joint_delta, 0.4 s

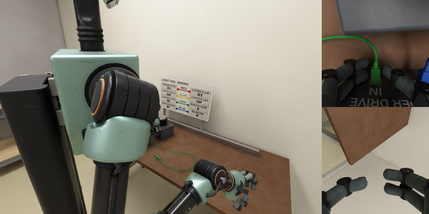R joints -22 16 130 -4 -57 2, 472 -308 237, 78 -14 -61, 62 26 74, 22, tips 0 -20 130, 12 19 131, -12 20 131. L joints 11 27 73 26 -83 -85, 477 441 59, 5 1 -100, -22 98 0, 22, tips 0 20 145, 12 -19 147, -12 -19 146. Torso joints 885. Base. Camera 0 -498 717, 45 81 -38, 88 -48 2

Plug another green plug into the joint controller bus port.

R499501501500500502500t500500499i500500499m500500500 L410541678509498628501t500501500i500500500m500499500 B500500500
